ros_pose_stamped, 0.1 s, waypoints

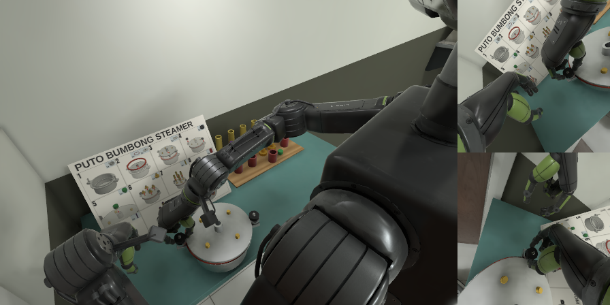R 370 254 926, 0 1 -100, 50 86 1, 13, tips 10 28 124, 20 66 124, 6 45 79, -10 41 72, -21 39 64. L 370 367 971, 0 0 -100, -93 36 0, 36, tips 15 -21 124, 24 -72 125, 7 -72 125, -10 -40 66, -21 -39 60. Base. Camera 11 356 1470, 61 -49 -62, -66 -75 -6
right_pose: {position: {x: 0.3705, y: 0.2540, z: 0.9256}, orientation: {x: -0.260, y: -0.966, z: -0.003, w: 0.001}}
right_gripper: {position: 0.0129}
right_thumb: {thumb_x: 0.0100, thumb_y: 0.0277, thumb_z: 0.1238}
right_index: {index_x: 0.0201, index_y: 0.0660, index_z: 0.1243}
right_middle: {middle_x: 0.0064, middle_y: 0.0451, middle_z: 0.0792}
right_ring: {ring_x: -0.0098, ring_y: 0.0412, ring_z: 0.0716}
right_little: {little_x: -0.0211, little_y: 0.0391, little_z: 0.0638}
left_pose: {position: {x: 0.3703, y: 0.3670, z: 0.9706}, orientation: {x: 0.566, y: -0.824, z: 0.001, w: 0.002}}
left_gripper: {position: 0.0359}
left_thumb: {thumb_x: 0.0148, thumb_y: -0.0213, thumb_z: 0.1240}
left_index: {index_x: 0.0240, index_y: -0.0723, index_z: 0.1247}
left_middle: {middle_x: 0.0067, middle_y: -0.0720, middle_z: 0.1250}
left_ring: {ring_x: -0.0097, ring_y: -0.0405, ring_z: 0.0662}
left_little: {little_x: -0.0208, little_y: -0.0388, little_z: 0.0600}
base: {forward: 0.0000, left: 0.0000, turn_left: 0.000}

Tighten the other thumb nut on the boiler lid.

right_pose: {position: {x: 0.3704, y: 0.2535, z: 0.9260}, orientation: {x: -0.258, y: -0.966, z: 0.003, w: 0.000}}
right_gripper: {position: 0.0009}
right_thumb: {thumb_x: 0.0181, thumb_y: 0.0303, thumb_z: 0.1228}
right_index: {index_x: 0.0151, index_y: 0.0653, index_z: 0.1238}
right_middle: {middle_x: 0.0064, middle_y: 0.0446, middle_z: 0.0788}
right_ring: {ring_x: -0.0098, ring_y: 0.0408, ring_z: 0.0703}
right_little: {little_x: -0.0210, little_y: 0.0391, little_z: 0.0625}
left_pose: {position: {x: 0.3704, y: 0.3664, z: 0.9708}, orientation: {x: 0.566, y: -0.824, z: 0.001, w: 0.002}}
left_gripper: {position: 0.0356}
left_thumb: {thumb_x: 0.0150, thumb_y: -0.0209, thumb_z: 0.1239}
left_little: {little_x: -0.0207, little_y: -0.0388, little_z: 0.0600}
base: {forward: 0.0004, left: 0.0006, turn_left: 0.001}
